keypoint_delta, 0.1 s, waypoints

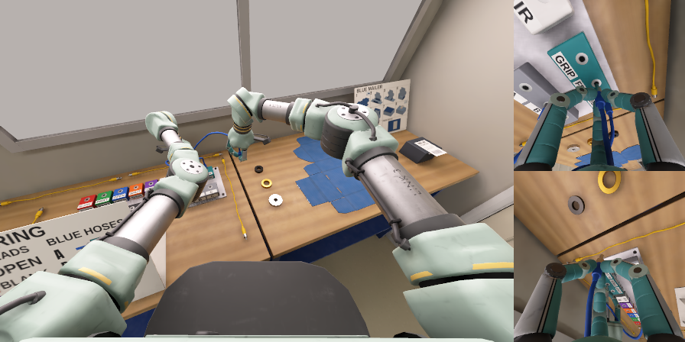R -67 452 521, -13 97 21, -64 8 -77, 7, tips 0 -13 144, 9 5 143, -9 7 143. L -290 543 550, 15 98 13, -44 -5 90, 7, tips 0 11 144, 11 -6 144, -9 -7 144. Base. Head 0 46. Camera 623, 0 72 69, 100 0 0

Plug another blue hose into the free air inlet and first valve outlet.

R501500500507499511489501489t500525484i472483474m528482475 L500510500491499516508501483t500473481i469519471m531519472 B500499500 E502501
